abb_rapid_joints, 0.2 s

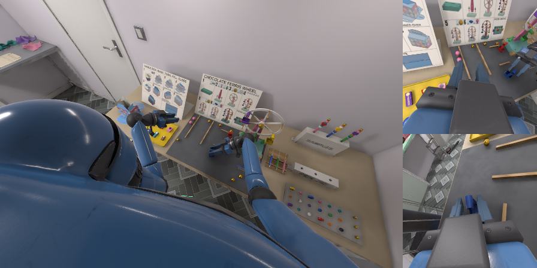R joints -21 25 58 56 -93 -81, 455 130 66, -40 73 -55, 92 30 -26, 34. L joints 48 3 116 55 -94 -58, 483 393 218, 76 -38 -53, -45 -89 0, 33. Torso joints 710. Base. Camera 93 31 823, 49 24 -84, 44 -90 0
T_ROB_R: MoveAbsJ [-21.5,25.2,58.4,55.8,-92.6,-81.0], vmax, fine, tool0;
T_ROB_R: g_MoveTo 33.8;
T_ROB_L: MoveAbsJ [48.3,3.0,116.0,55.3,-93.8,-57.7], vmax, fine, tool0;
T_ROB_L: g_MoveTo 32.6;
Set_torso [710.4];
Set_base [0.0,0.0,0.0];

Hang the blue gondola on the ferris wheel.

T_ROB_R: MoveAbsJ [-21.5,25.0,59.0,55.8,-92.7,-80.7], vmax, fine, tool0;
T_ROB_R: g_MoveTo 11.9;
Set_base [0.1,0.0,0.0];
